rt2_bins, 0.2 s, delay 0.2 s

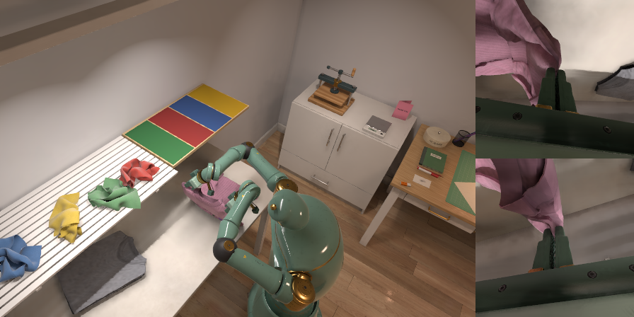R 575 -321 1015, 60 -25 -76, 52 85 13, 4. L 371 -177 1016, 39 -16 -91, 62 78 13, 2. Base. Camera 420 772 2302, -5 -71 -70, -100 -1 8

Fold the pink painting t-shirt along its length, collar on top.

0 137 140 111 118 132 122 253 137 141 112 118 132 132 255 128 128 128
